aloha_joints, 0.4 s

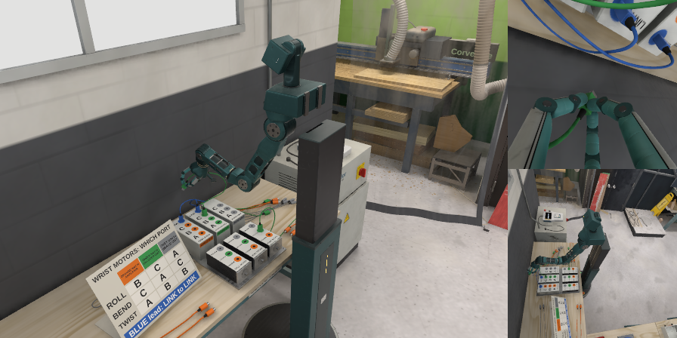R joints -6 23 93 -18 -93 -73, 609 77 225, 50 41 -77, -3 89 45, 9, tips 0 -17 152, 0 0 149, -18 10 151. Torso joints 839. Base. Camera -755 1187 1252, 56 -68 -48, -78 -63 -2
[-0.109, 0.395, 1.626, -0.306, -1.619, -1.272, 0.06, 0.000, -0.017, 0.152, 0.000, 0.000, 0.149, -0.018, 0.010, 0.151, 0.839, 0.000, 0.000, 0.000]

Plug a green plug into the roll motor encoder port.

[-0.294, 0.423, 1.637, -0.571, -1.705, -1.338, 0.00, -0.001, 0.001, 0.141, -0.002, -0.002, 0.148, 0.001, -0.008, 0.137, 0.839, 0.000, 0.000, 0.000]
